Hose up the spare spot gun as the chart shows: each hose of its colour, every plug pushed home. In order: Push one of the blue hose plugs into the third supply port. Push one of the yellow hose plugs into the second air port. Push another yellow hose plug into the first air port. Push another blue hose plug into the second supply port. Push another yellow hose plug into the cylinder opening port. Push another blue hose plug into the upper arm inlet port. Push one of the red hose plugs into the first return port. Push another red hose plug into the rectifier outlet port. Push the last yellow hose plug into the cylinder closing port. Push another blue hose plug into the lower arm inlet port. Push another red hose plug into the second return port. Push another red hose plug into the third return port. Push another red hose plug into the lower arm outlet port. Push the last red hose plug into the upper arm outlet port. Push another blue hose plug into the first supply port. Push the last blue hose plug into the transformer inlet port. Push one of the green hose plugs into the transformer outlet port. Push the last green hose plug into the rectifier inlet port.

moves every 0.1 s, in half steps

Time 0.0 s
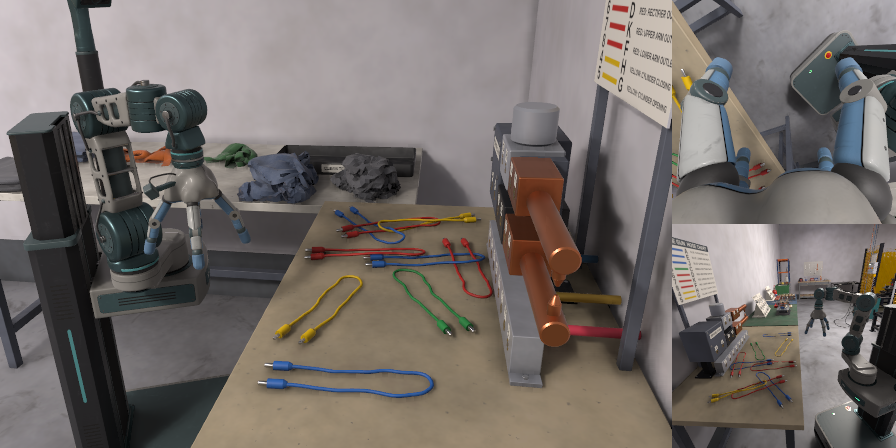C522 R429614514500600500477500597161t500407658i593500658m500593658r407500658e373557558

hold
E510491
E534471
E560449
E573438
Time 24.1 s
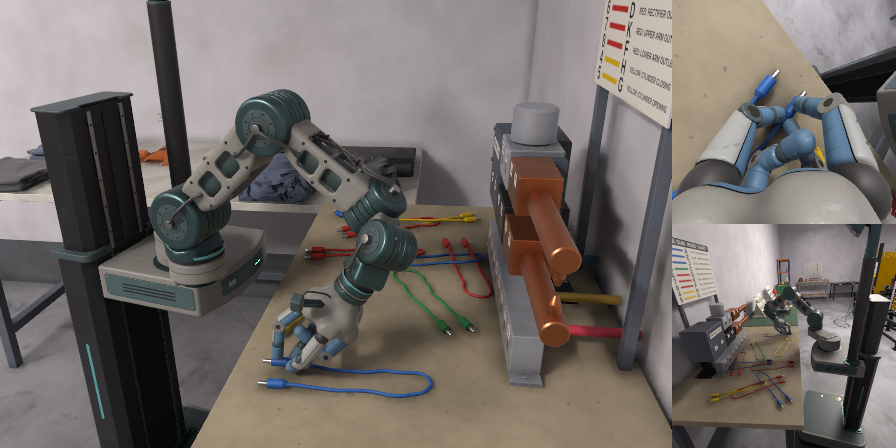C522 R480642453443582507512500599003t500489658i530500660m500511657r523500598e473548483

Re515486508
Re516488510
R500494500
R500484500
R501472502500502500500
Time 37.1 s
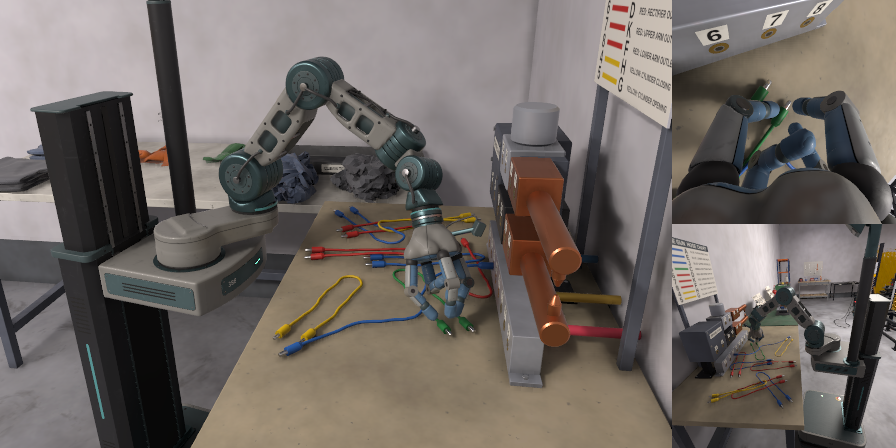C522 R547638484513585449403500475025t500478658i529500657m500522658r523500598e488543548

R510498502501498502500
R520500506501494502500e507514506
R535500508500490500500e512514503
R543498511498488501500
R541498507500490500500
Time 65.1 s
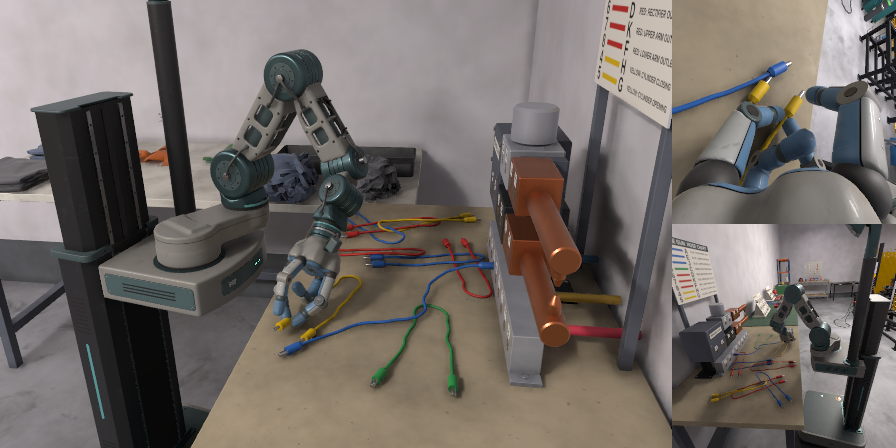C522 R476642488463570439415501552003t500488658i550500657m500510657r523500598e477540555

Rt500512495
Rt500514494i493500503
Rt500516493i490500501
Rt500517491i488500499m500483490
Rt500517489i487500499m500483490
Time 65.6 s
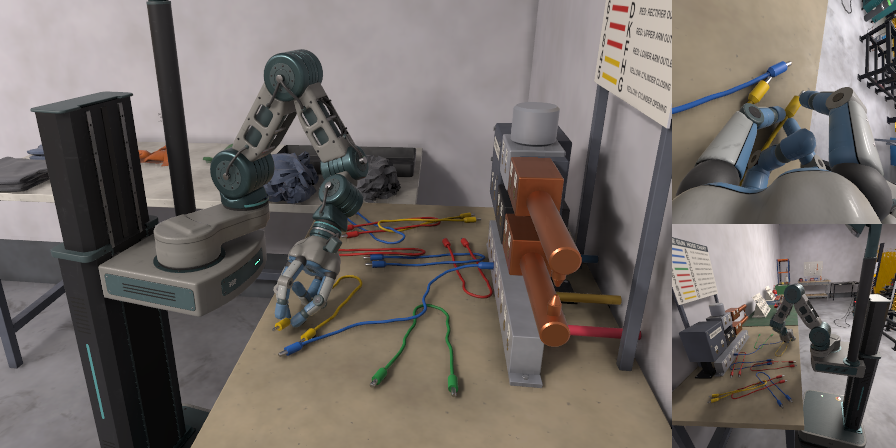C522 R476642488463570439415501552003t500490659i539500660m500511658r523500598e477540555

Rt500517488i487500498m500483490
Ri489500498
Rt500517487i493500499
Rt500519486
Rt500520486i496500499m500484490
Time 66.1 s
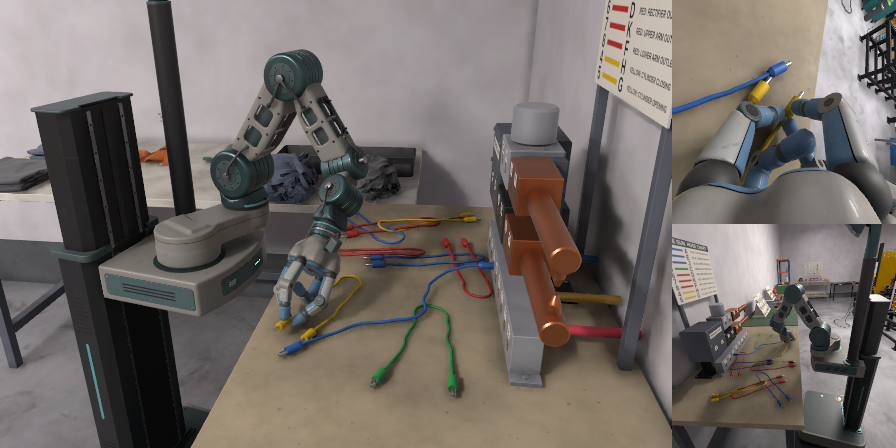C522 R476642488463570439415501552003t500489658i526500658m500510656r523500598e477540555

Rt500523486i495500499m500484490
Rt500523487i494500498
R500498500t500521489i493500498
R500490500501498502500
R500482500501494502500t500501500i502500500m500488495
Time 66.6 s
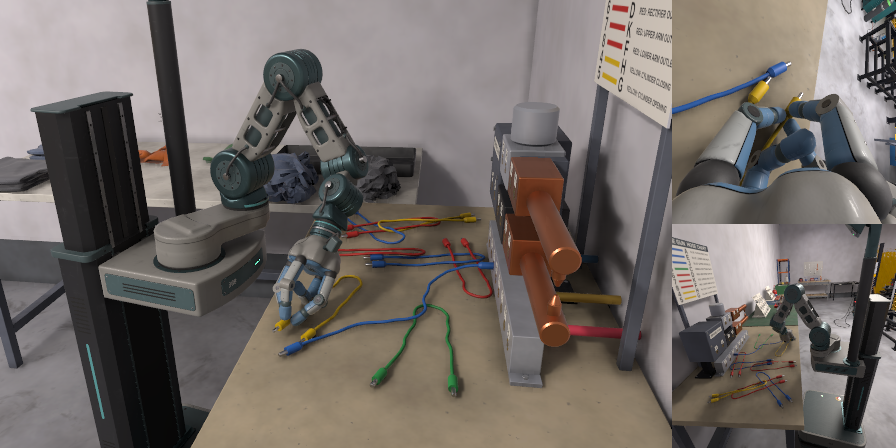C522 R476641488463570438414500552003t500490658i522500657m500512656r523500598e477539555

R503468501502486499500t500501500i504500501
R509454500504478498500i506500501m500487494
R524450500507466497500t500504498i505500501m500484491
R540454501514456496500t500505497i501500500m500483490
R555462501520446495500t500507496i498500500
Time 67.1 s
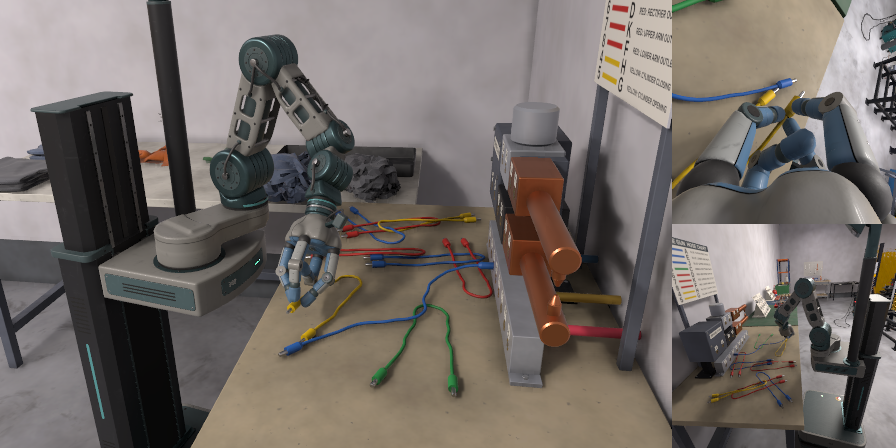C522 R482630488480574436404500529003t500488659i528500658m500510657r523500598e462531562

R568468499522438496500t500509495
R574470498523434498500t500511494i497500499
R577470499525432502500t500513493i496500499
R577470499521432503500t500515492i495500498
R580474502518432505500t500517491i494500498
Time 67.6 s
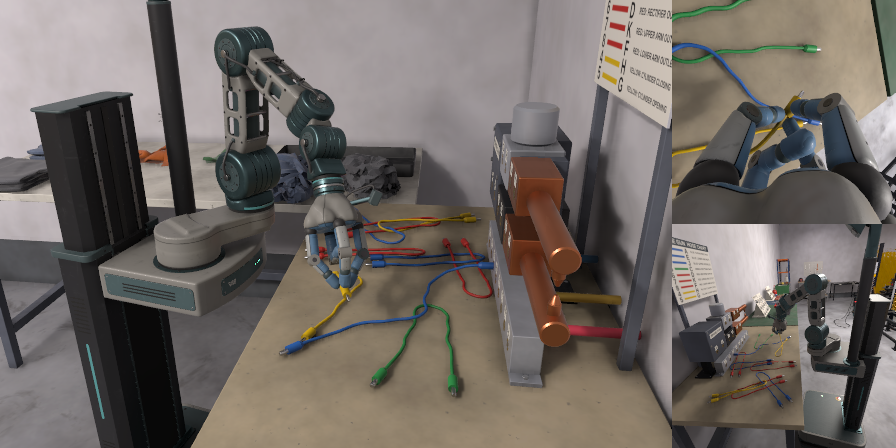C522 R502623488515586451405499470003t500488658i525500658m500510657r523500598e451528564

R581486513510434502500t500518490i494500498
R584500525500434496500t500520489i494500498
R587512539490434487500t500521488i496500499
R589522549484434481500
R590528551485434476500
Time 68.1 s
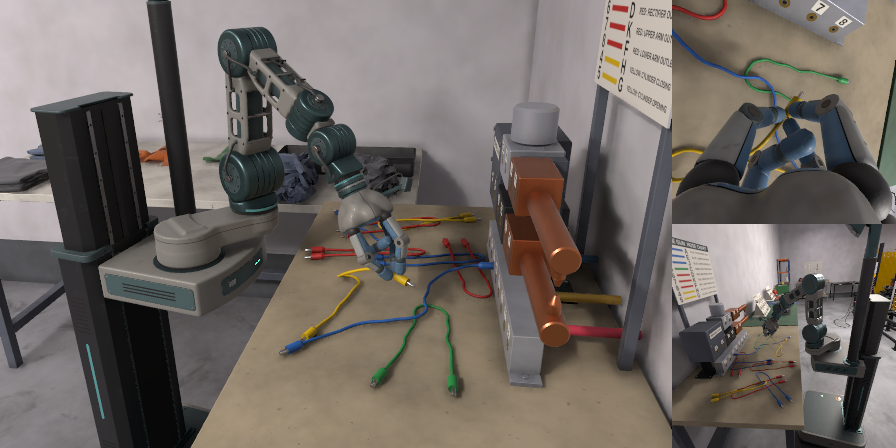C522 R525623496544583466439499421003t500489658i522500657m500511657r523500598e454528561

R589530549488436475500e535510457
R584530543493444475500
R577530533495456476500
R569534516497470484500
R560536505500484491500
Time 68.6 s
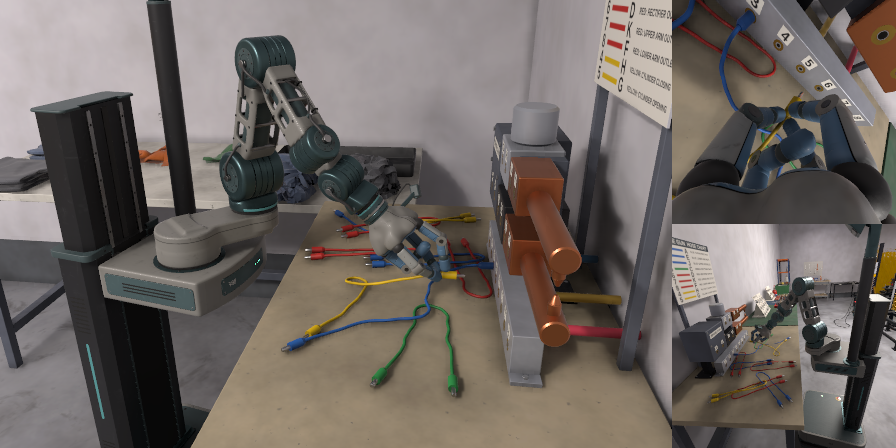C522 R547630506570570485480499402003t500490658i522500657m500511657r523500598e465532547

R549534501
R542532496501498497500
R531524495
R518516496
R508506498
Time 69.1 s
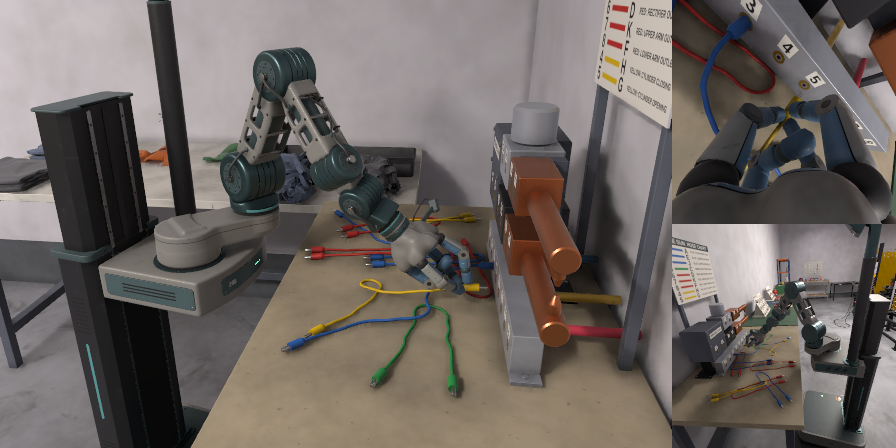C522 R557637505572568488483500401003t500490658i522500657m500511657r523500598e474537539

hold
hold
hold
R506498499502498504500
R513496499501496506500
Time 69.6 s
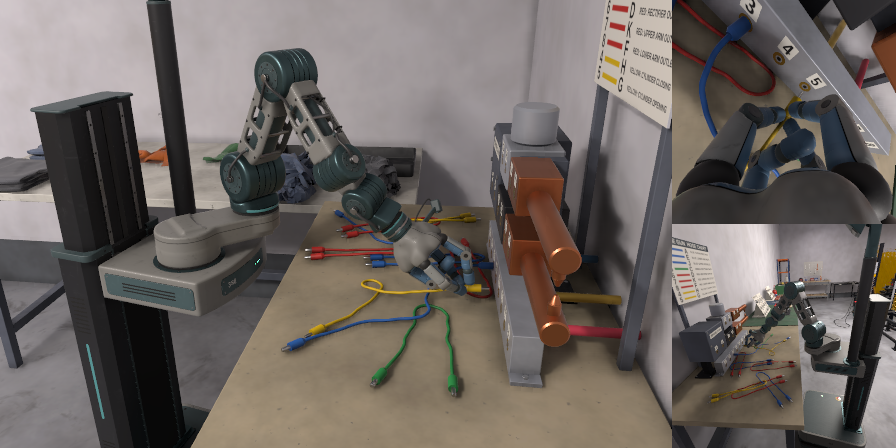C522 R559637506571569489484500401003t500490658i522500657m500511657r523500598e475537539

R516496497501496506500
R515496500501496506500
R511496499
hold
hold
hold
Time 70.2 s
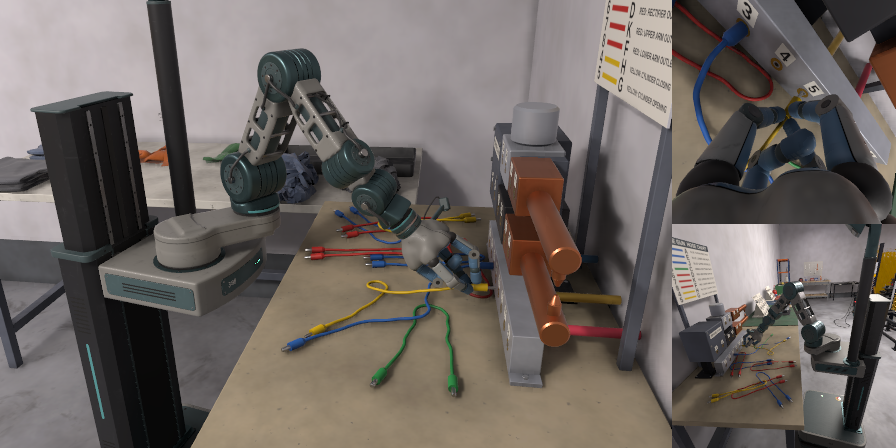C522 R561636505569572490486500401003t500490658i522500657m500511657r523500598e476537539

R502504499
R505506496
R506508495
R506510495
R506508495
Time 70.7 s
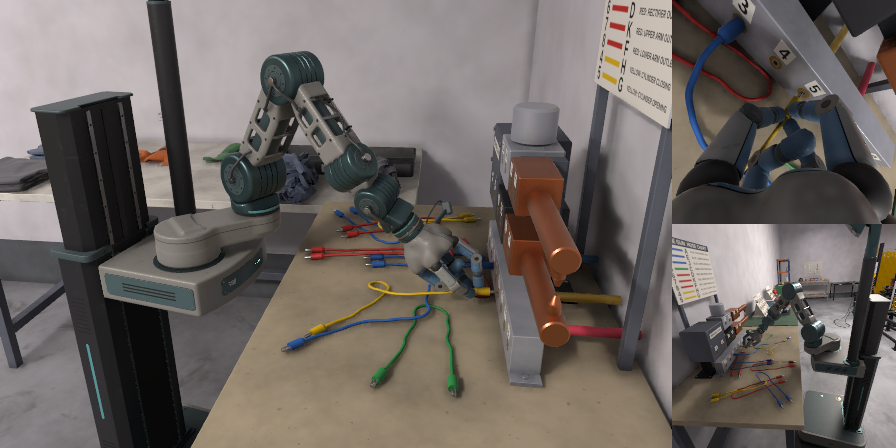C522 R562638504569572490486500401003t500490658i522500657m500511657r523500598e478539538

R505504496
R504500498
R505498502
hold
hold
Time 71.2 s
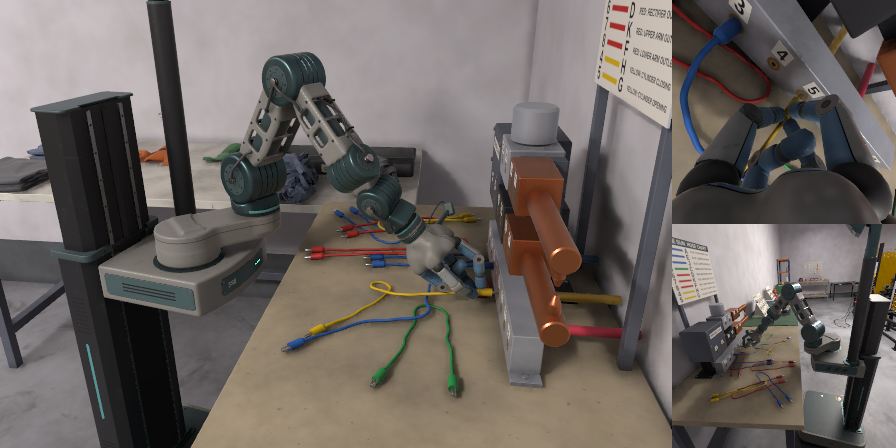C522 R563638504569572490486500401003t500490658i521500657m500511657r523500598e479539537

R502500499
hold
hold
R506500499
R513500499
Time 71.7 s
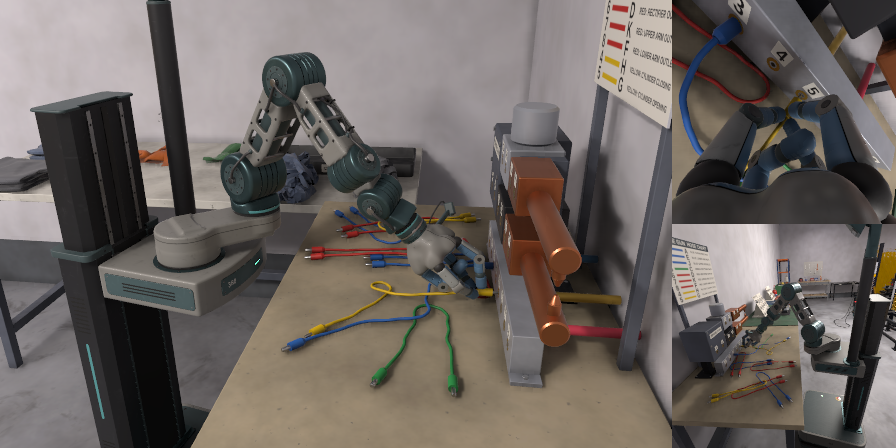C522 R564638504569572490486500401003t500490658i521500657m500511657r523500598e479539537

R519498498
R524498495t500501499i505500501m500489494
R527500496t500502498i508500502m500483490
R531496496t500503497i511500502
R533496496t500505496i510500502
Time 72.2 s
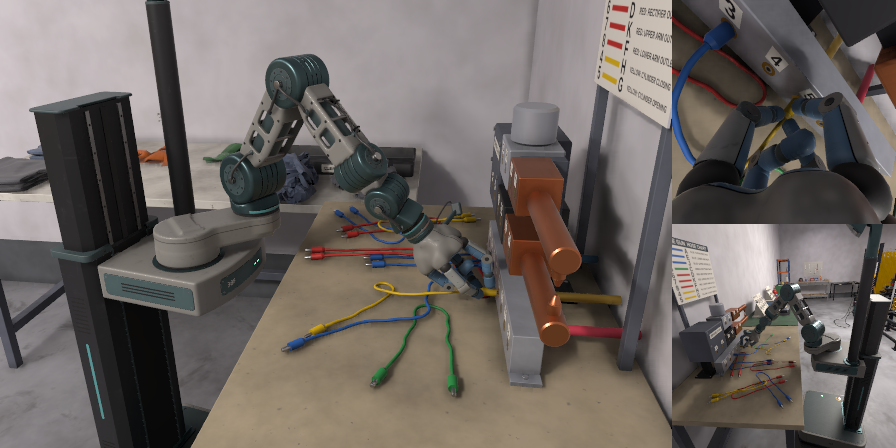C522 R567638503568573490486500401003t500487658i529500658m500509656r523500598e481540536

R534496497t500508496i501500500m500484490
Rt500511496i495500499m500484490
hold
hold
hold
hold
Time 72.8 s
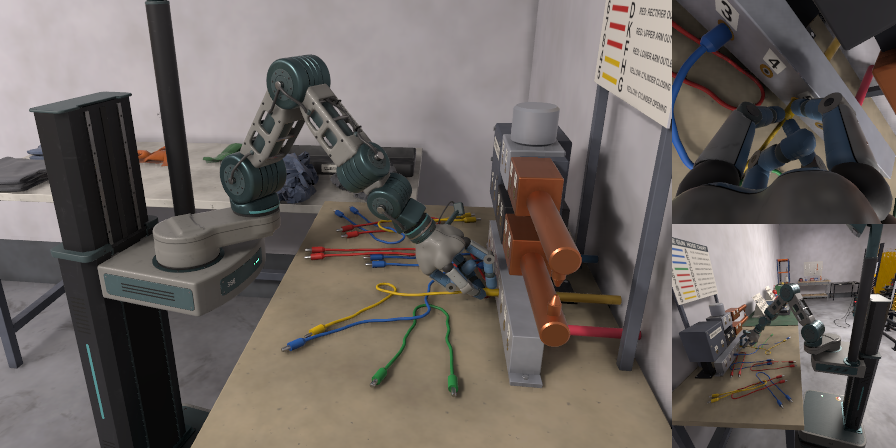C522 R567638503568573491486500401003t500489658i526500658m500510656r523500598e482540536

R522496499
R517496499
R509498500
R501498502
R496498502
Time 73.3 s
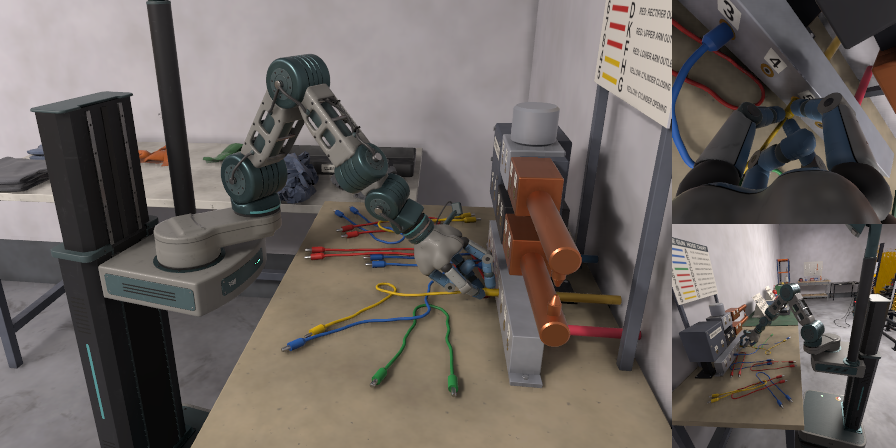C522 R567638504569572490486500401003t500489658i526500658m500510656r523500598e481540536

R495498503t500503499i499500500m500488495
R495498503t500504498
Rt500506497m500487494
Rt500508496i499500500m500485491
Rt500511494m500484490
Rt500513493
Rt500512493i503500500m500487492
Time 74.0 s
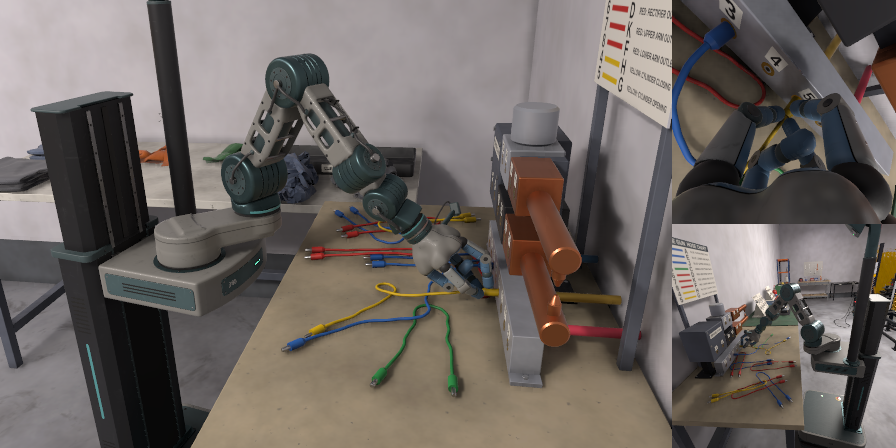C522 R566638503569572490486500401003t500488659i524500658m500510657r523500598e480540537

Rt500489498i504500500m500508500
hold
Rt500489498
Rt500492501m500508500
Rt500498501m500507501
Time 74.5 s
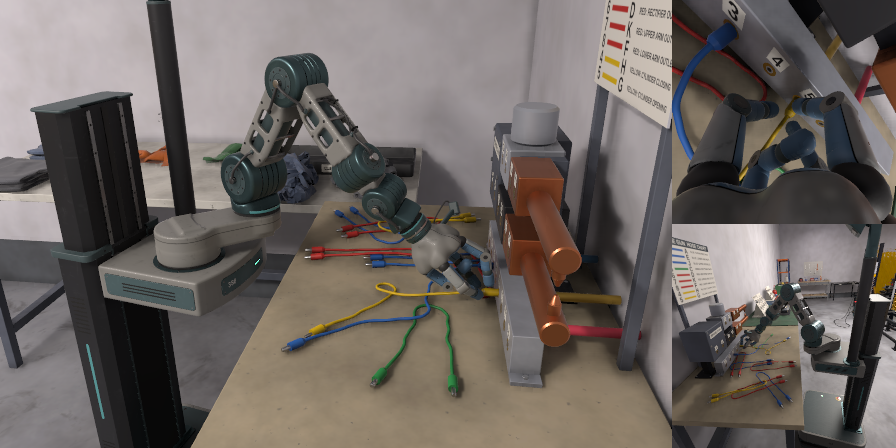C522 R566638504569572490486500401022t500477656i528500658m500517656r523500598e480540537

Rt500500501m500505501
Rt500502501
Rt500502500
hold
hold
R491492500
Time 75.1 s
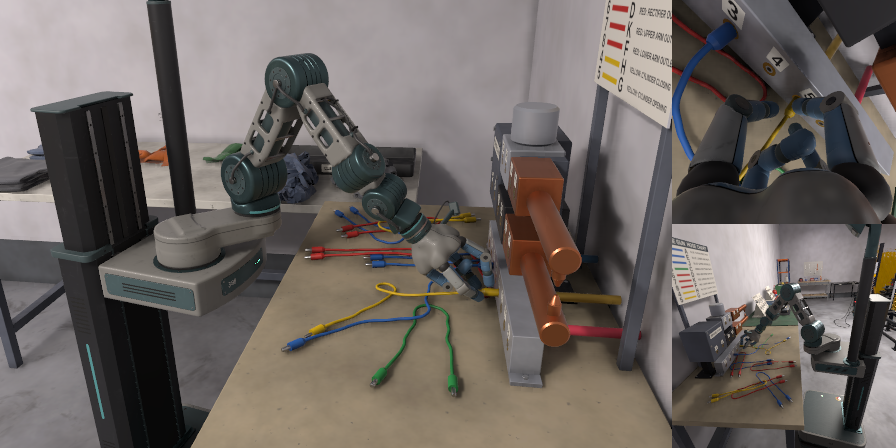C522 R566638504569572490486500401026t500478657i528500658m500522657r523500598e480540537

R481482502
R467466509501498502500
R458454519502494508500
R458450542503488521500
R466454569503478534500
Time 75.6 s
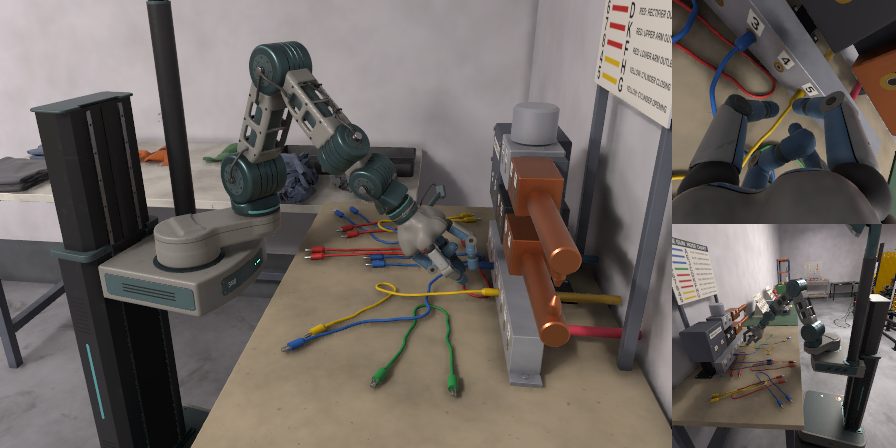C522 R557629509564576494491500400026t500478657i528500658m500522657r523500598e471533544

R477462597499468545500
R483468616497462550500
R487472628497460546500
R488472631495458536500
R484474631495458522500e496502548
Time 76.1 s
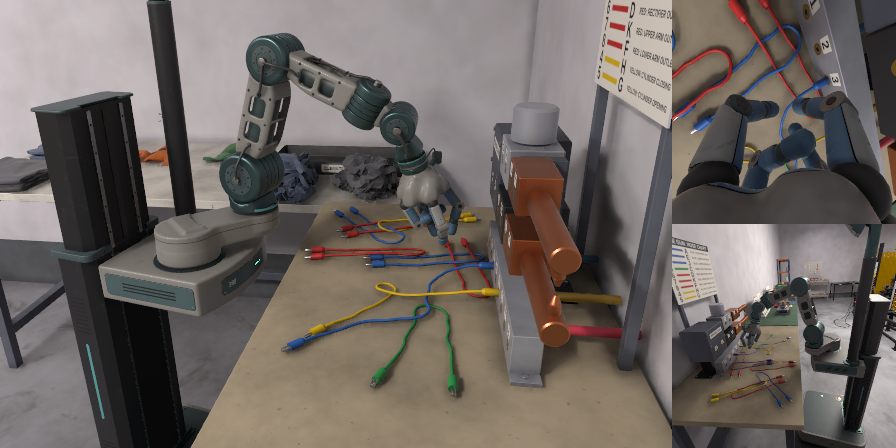C522 R551621539531595507524499403026t500478657i528500658m500522657r523500598e469531556

R483476634497458512500
R482476632499458507500
R483476629499458503500
R483478629501458502500
R482480627500458500500
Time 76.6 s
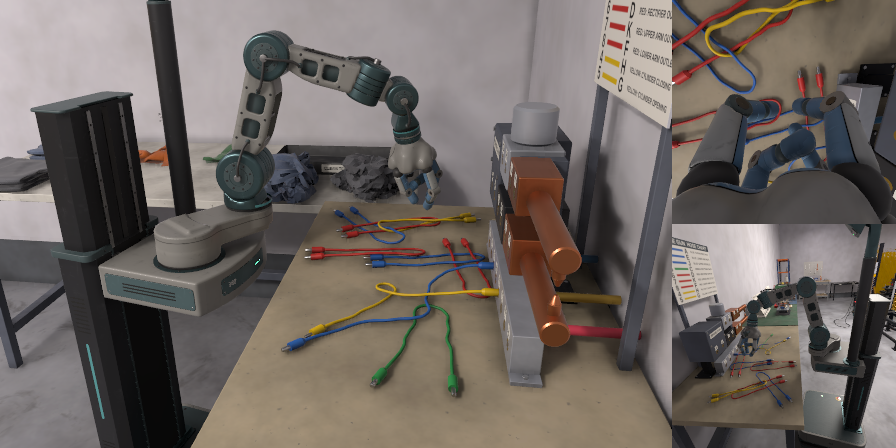C522 R546615574521597515559500419026t500478657i528500658m500522657r523500598e464531567

R484488613502462499500
R487498594502470499500
R492516563501480502500
R495530536501488502500
R498530514502494499500
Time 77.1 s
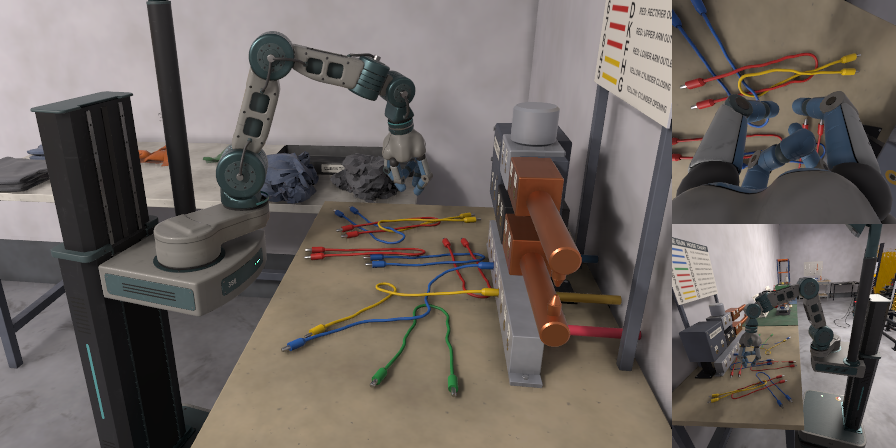C522 R543616596516597520577500436026t500478657i528500658m500522657r523500598e465532573

R500522504
R500512500
hold
R499500498
hold
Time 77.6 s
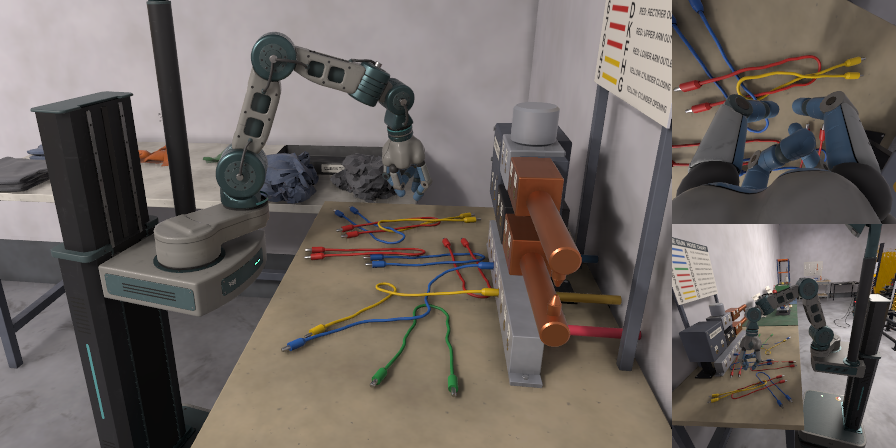C522 R543619596517596520577500436026t500478657i528500658m500522657r523500598e466532573

hold
hold
B502500500
B504500500
B505500500
B507500500
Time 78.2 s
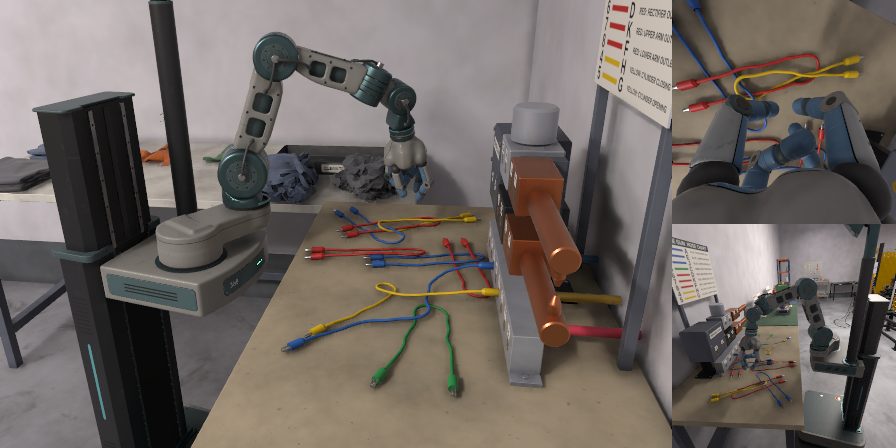C522 R544619596517596520577500436026t500478657i528500658m500522657r523500598e467532573

B508500500
B509500500
B510500500
B510500501
B509500500
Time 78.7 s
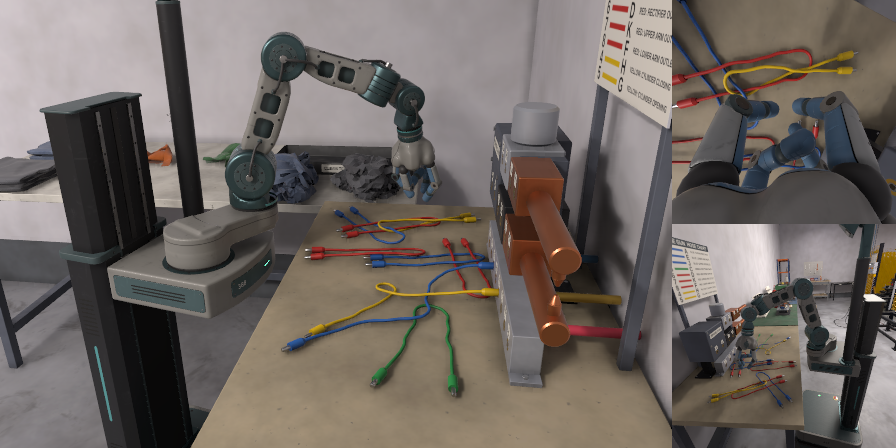C522 R550619594517596520577500436026t500478657i528500658m500522657r523500598e472532571

B508500500
B508500500
B507500500
B504500500
B502500500
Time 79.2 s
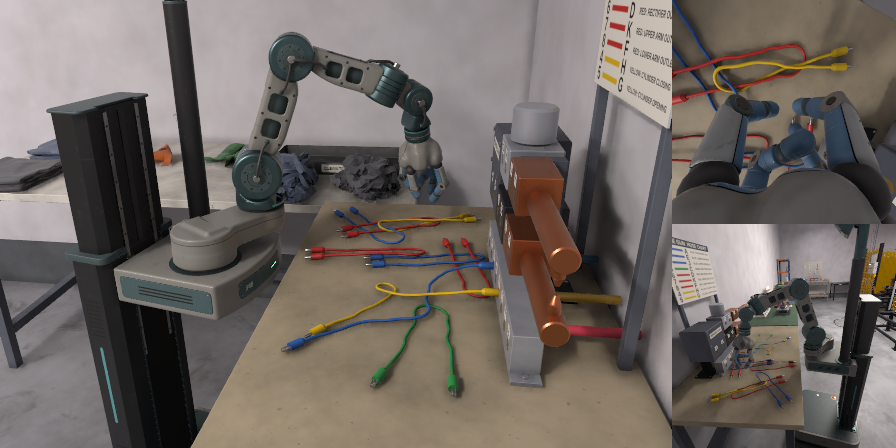C522 R553619592517596520577500436026t500478657i528500658m500522657r523500598e475532570

hold
hold
hold
hold
hold
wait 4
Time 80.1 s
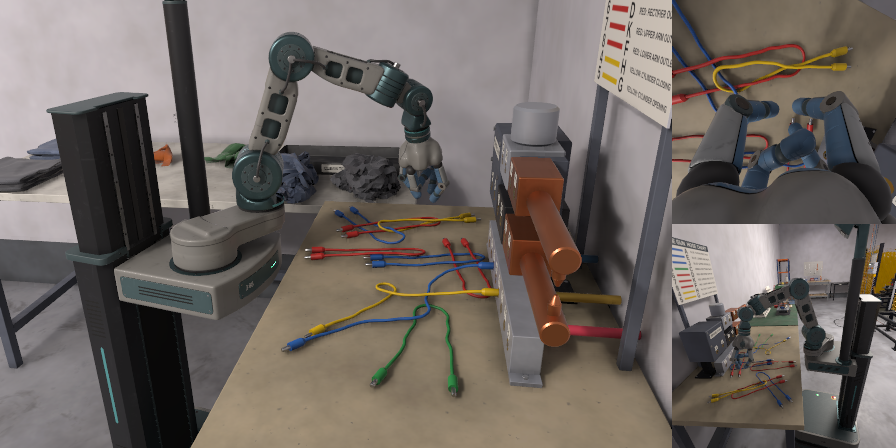C522 R553619592517596520577500436026t500478657i528500658m500522657r523500598e476532570

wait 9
Rt500504500i506500500m500496500
Rt500506500i510500500
Rt500506500i510500500
Ri511500500
Ri512500500
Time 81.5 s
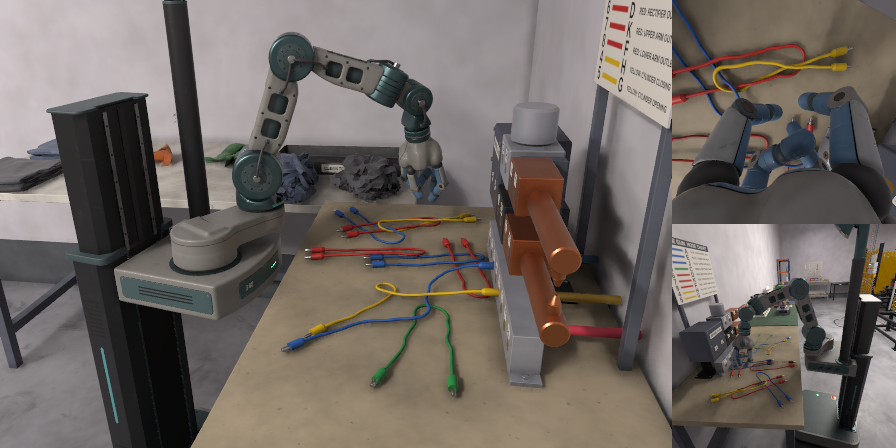C522 R553619592517596520577500436016t500484657i540500658m500518657r523500598e476532570

Ri511500500
hold
hold
hold
R511502508496508502500
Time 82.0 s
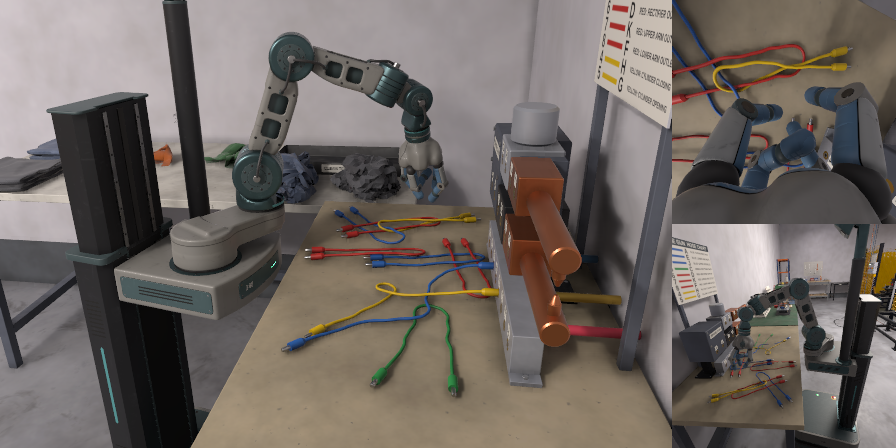C522 R553619592517597520577500436015t500484657i549500658m500518657r523500598e476532570

R525504519494520505500
R549508539490538511500
R568512552486552518500
R575518558487558519500
R575520558490556520500e613580538
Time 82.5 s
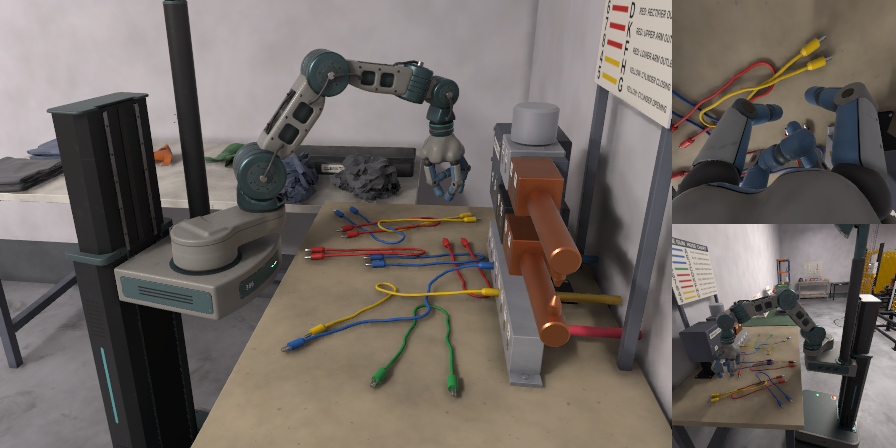C522 R568623604508600505545501411015t500484657i549500658m500518657r523500598e493542578

R565518549491550518500e605586526
R546520532494536511500
R528518522499522507500
R524514518500516504500
R530518512498516505500e548572500
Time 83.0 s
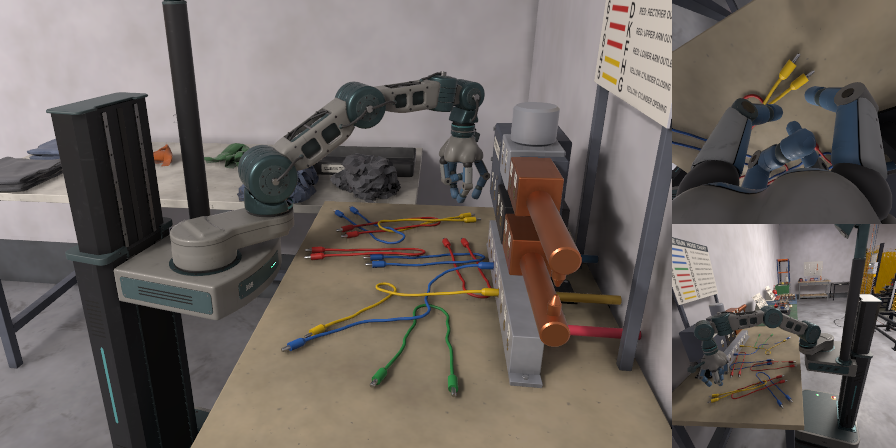C522 R578627612498600499519500402015t500484657i549500658m500518657r523500598e512561583

R527520512498518505500e552594511
R517530512500514504500e541602512
R507542510502510504500
R504540503
R503524501500502500500
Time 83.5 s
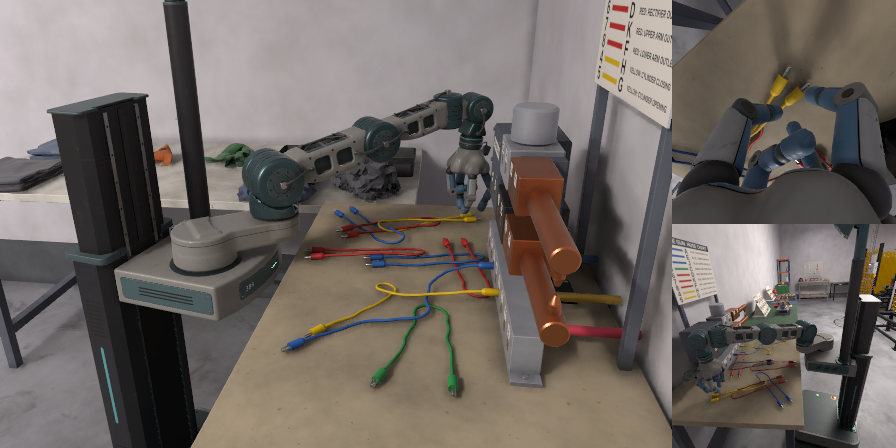C522 R582636613494600499509500400015t500484657i549500658m500518657r523500598e521582585

R500512504500500500500
R500504500
R501500497
hold
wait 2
R500504500
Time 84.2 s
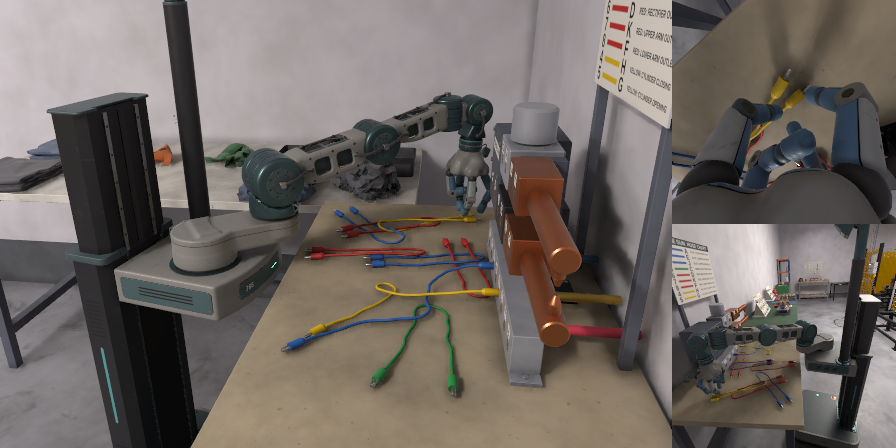C522 R582637614494600499509500400015t500484657i549500658m500518657r523500598e521583585

R500510500
R500518500
R500522500501498502500e503530501
R502520499e504534498
R502516499e501522497
